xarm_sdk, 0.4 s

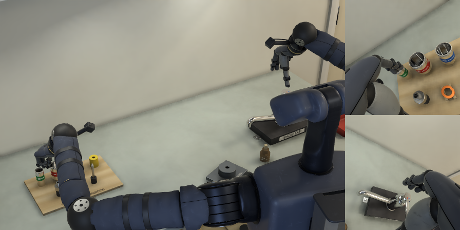R 640 -160 1171, 0 0 -100, 100 0 0, 96, tips 15 -12 123, 21 106 124, 4 106 125, -13 107 122, -28 104 102. L 564 606 967, -1 0 -100, -87 -50 1, 96, tips 15 12 123, 24 -105 124, 6 -106 125, -10 -40 67, -21 -39 62. Camera -918 562 2101, 82 -19 -54, -23 -97 -1
right.set_servo_cartesian([639.9, -160.2, 1170.7, -180.0, 0.0, 90.0])
right.set_gripper_position(850)
right.move_thumb(15.0, -12.0, 123.1)
right.move_index(21.1, 105.6, 124.2)
right.move_middle(4.0, 106.2, 125.3)
right.move_ring(-12.5, 106.7, 121.6)
right.move_little(-28.1, 104.4, 102.2)
left.set_servo_cartesian([564.3, 606.0, 967.0, 179.7, 0.1, -60.0])
left.set_gripper_position(850)
left.move_thumb(15.1, 12.3, 123.0)
left.move_index(24.0, -105.4, 124.4)
left.move_middle(5.9, -106.2, 125.3)
left.move_ring(-9.9, -39.8, 67.3)
left.move_little(-21.4, -38.9, 62.5)

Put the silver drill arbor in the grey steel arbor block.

right.set_servo_cartesian([640.0, -160.3, 1170.7, -180.0, 0.0, 90.0])
right.move_thumb(14.9, -11.9, 123.1)
left.set_servo_cartesian([565.0, 604.9, 947.5, 179.7, 0.1, -60.0])
left.set_gripper_position(656)
left.move_thumb(15.2, -3.0, 124.6)
left.move_index(24.0, -88.7, 125.2)
left.move_middle(5.9, -92.0, 125.3)
left.move_ring(-9.7, -39.5, 67.1)
left.move_little(-21.4, -38.9, 59.5)
